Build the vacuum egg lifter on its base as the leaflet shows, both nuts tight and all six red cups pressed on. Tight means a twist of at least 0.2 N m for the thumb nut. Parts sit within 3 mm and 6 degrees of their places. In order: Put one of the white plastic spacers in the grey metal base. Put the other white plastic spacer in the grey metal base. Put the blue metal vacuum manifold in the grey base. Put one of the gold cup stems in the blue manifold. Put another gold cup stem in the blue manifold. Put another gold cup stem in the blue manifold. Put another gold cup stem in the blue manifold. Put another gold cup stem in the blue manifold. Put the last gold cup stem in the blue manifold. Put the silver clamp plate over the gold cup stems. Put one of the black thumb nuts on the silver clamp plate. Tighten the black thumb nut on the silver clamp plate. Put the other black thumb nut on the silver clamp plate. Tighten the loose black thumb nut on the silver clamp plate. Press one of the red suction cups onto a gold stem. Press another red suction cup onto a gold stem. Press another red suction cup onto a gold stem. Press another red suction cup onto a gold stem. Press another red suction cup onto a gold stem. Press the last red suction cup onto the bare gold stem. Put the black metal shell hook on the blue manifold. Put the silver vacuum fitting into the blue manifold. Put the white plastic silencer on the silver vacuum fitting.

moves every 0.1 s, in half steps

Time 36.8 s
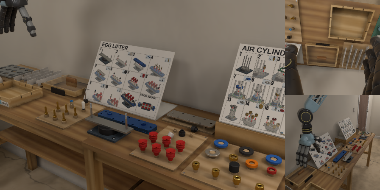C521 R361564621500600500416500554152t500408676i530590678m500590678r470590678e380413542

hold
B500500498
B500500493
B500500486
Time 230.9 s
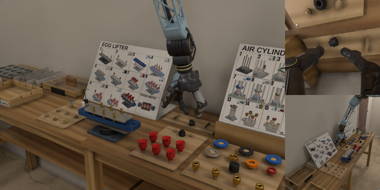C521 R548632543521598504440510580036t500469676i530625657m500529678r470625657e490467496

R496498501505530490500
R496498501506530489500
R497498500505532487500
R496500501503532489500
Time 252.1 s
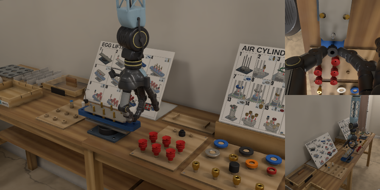C521 R491621515500600500559500581019t500477676i530598675m500520678r470601674e479437503

R500462500
R497458503i500498501
R493458507
R478468518r500498501
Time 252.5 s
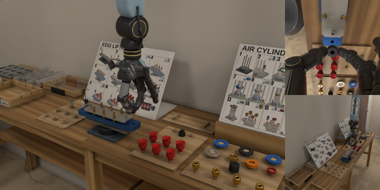C521 R491612516500600500559500581019t500477676i530595676m500520678r470598675e476429502

R461484528500498500500
R452496536
R446500539
R445500538499498501500
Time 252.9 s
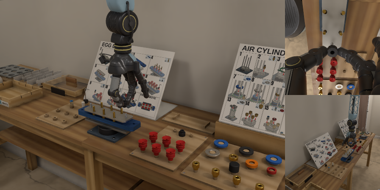C521 R481610523500600500558500581019t500477676i530595676m500520678r470597676e468427509

R445500538
R446500539500498500500
R445500538
R446500536500498500500
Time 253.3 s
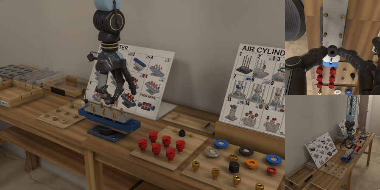C521 R470610531500600500557500582019t500477676i530595676m500520678r470597676e458427516

R446500536500496500500
R448500538
R448500538
R449500536500498500500
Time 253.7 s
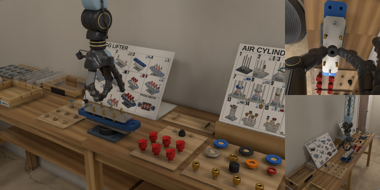C521 R460610538500600500556500583019t500477676i530595676m500520678r470597676e447427523

R452498534
R459500530
R468504524
R481512512
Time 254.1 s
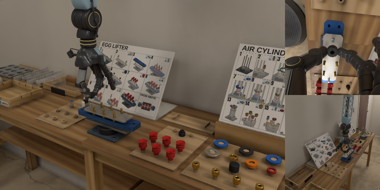C521 R449611545500600500555500584019t500477676i530595676m500520678r470597676e438428528

R493518504
R499518501
R500514500
hold
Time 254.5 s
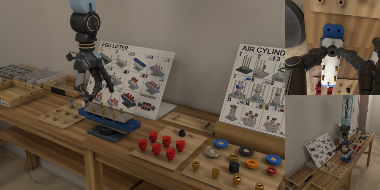C521 R448614546500600500555500584019t500477676i530595676m500520678r470597676e438431529

hold
hold
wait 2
R500502503
R500504503
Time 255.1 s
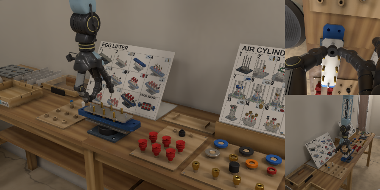C521 R448615546500600500555500584019t500477676i530595676m500520678r470597676e438432529

R501506501
R500506500
hold
R500502500
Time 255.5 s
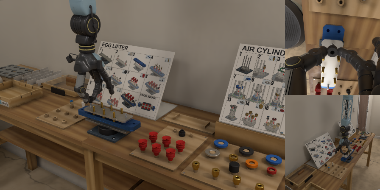C521 R448616546500600500555500584019t500477676i530595676m500520678r470597676e438433529

R500502500
R500502500
R500502500
R500504500
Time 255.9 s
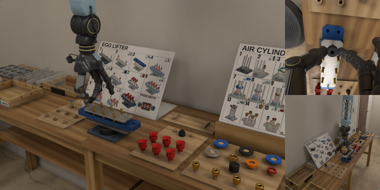C521 R448616546500600500555500584019t500477676i530595676m500520678r470597676e439433529

hold
R500502500
R500502500
hold
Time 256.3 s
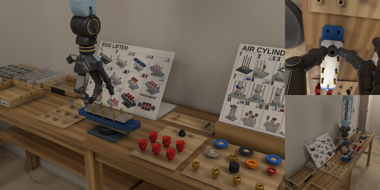C521 R448617546500600500555500584019t500477676i530595676m500520678r470597676e439434529

R500504500
hold
R501504499
hold
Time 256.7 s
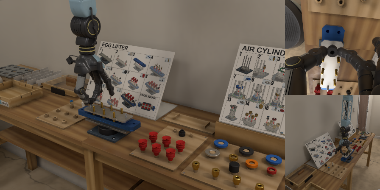C521 R448618546500600500555500584019t500477676i530595676m500520678r470597676e439434530

R500504500
hold
R500502500
hold
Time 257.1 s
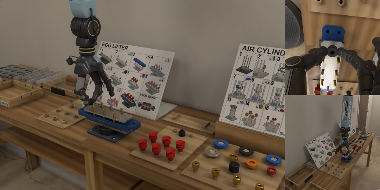C521 R448618546500600500555500584019t500477676i530595676m500520678r470597676e439435530

R501502499
hold
R500502500
R500502500
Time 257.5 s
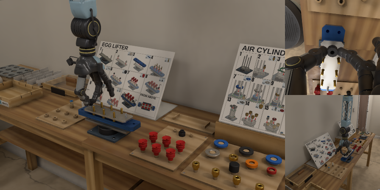C521 R449619546500600500555500584019t500477676i530595676m500520678r470597676e439435530

R500504500
hold
R500502500
hold
hold
